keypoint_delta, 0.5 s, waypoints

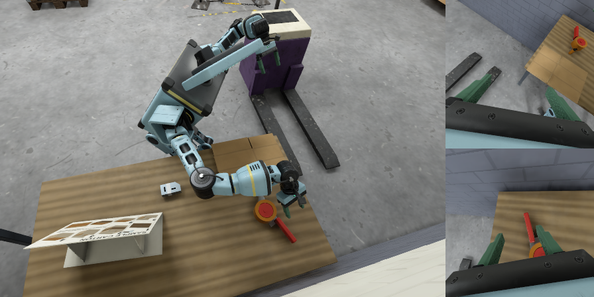R 350 888 268, 36 84 -42, -83 8 -55, 65. L 308 761 1019, 41 77 -49, -77 0 -64, 110. Base. Camera 1115, 5 84 53, 100 -5 0

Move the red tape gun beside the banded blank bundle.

R517601491464528524463514524 L500500500 B500500500
